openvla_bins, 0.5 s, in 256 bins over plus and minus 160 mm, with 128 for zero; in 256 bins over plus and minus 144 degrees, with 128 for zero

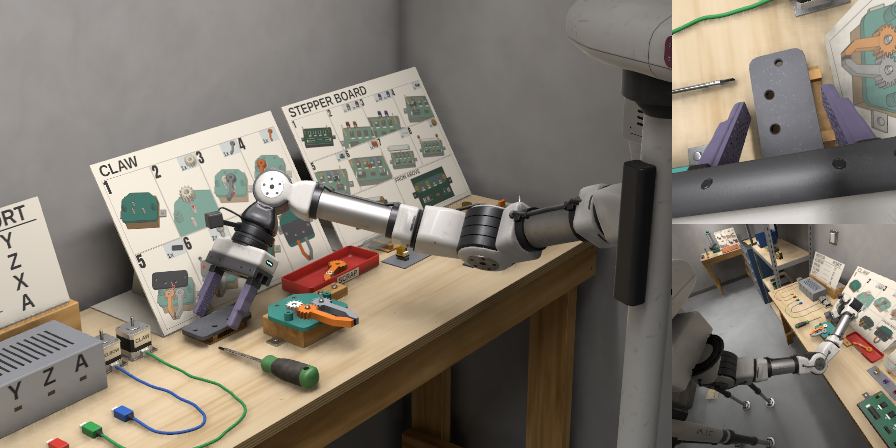R -192 147 1815, -40 90 -19, -76 -21 62, 68. Camera 796, -3 -94 -35

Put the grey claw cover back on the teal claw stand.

128 130 129 128 128 128 93
